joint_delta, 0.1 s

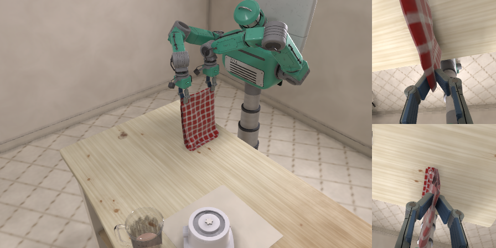R joints 116 1 71 64 -57 -82 58, 562 28 1194, 0 9 -100, 0 -100 -9, 6. L joints 139 7 62 106 -45 -70 76, 377 25 1194, -1 8 -100, 0 -100 -8, 4. Torso joints 419. Base. Camera 1409 1129 2040, -50 -64 -58, -78 62 -2

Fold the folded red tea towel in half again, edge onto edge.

R488539476556470511505499 L460462504484477558530498 T501 B500500500
